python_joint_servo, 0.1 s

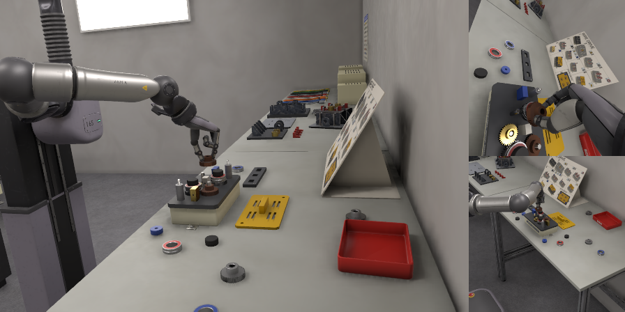R joints 113 56 63 109 -86 -42 9, 511 -102 134, 0 0 -100, 73 68 0, 8, tips 13 26 104, 13 55 105, 6 37 53, -8 35 48. Torso joints 780. Base. Camera 845 -1004 380, -27 93 -25, 96 26 -8
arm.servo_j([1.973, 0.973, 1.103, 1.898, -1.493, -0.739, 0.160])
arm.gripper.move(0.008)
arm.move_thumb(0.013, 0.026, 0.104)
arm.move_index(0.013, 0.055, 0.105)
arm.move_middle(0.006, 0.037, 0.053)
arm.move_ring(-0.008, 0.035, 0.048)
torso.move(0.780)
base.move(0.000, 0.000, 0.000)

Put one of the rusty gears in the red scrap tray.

arm.servo_j([1.939, 0.905, 1.090, 1.676, -1.477, -0.728, 0.195])
arm.gripper.move(0.000)
arm.move_thumb(0.013, 0.035, 0.101)
arm.move_index(0.014, 0.045, 0.103)
arm.move_middle(0.006, 0.038, 0.053)
arm.move_ring(-0.008, 0.035, 0.047)
